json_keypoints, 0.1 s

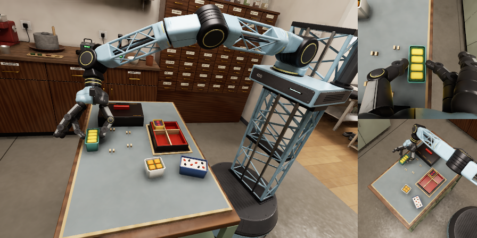R 976 -52 59, 12 60 -79, 99 -16 3, 40, tips 0 -34 176, 30 106 171, 0 30 178, -30 104 172. Camera 1006 585 497, -46 -74 -49, -88 44 16
{"arm": {"points": [961.4, -123.1, 153.8, 946.3, -46.7, 57.7, 1005.8, -56.4, 59.5], "thumb": [0.0, -33.7, 175.5], "index": [30.3, 105.6, 171.0], "middle": [0.0, 29.9, 177.5], "ring": [-30.3, 104.0, 172.2]}}

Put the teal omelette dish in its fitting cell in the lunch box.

{"arm": {"points": [952.8, -120.9, 164.6, 944.8, -45.6, 68.7, 990.1, -53.0, 70.1], "thumb": [0.0, -24.0, 173.4], "index": [30.3, 97.6, 175.0], "middle": [0.0, 15.1, 173.5], "ring": [-30.3, 100.8, 174.2]}}
